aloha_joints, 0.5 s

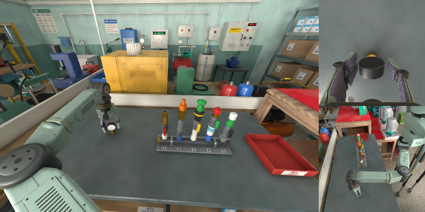R joints -67 98 84 76 84 98 151, 752 293 41, 0 0 -100, 34 -94 0, 64. Torso joints 616. Base. Camera 245 1 517, 84 1 -54, 2 -100 0
[-1.177, 1.704, 1.468, 1.323, 1.463, 1.703, 2.639, 0.53, 0.616, 0.000, 0.000, 0.000]

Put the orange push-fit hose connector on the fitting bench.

[-1.160, 1.751, 1.439, 1.281, 1.431, 1.748, 2.654, 0.53, 0.616, 0.000, 0.000, 0.000]
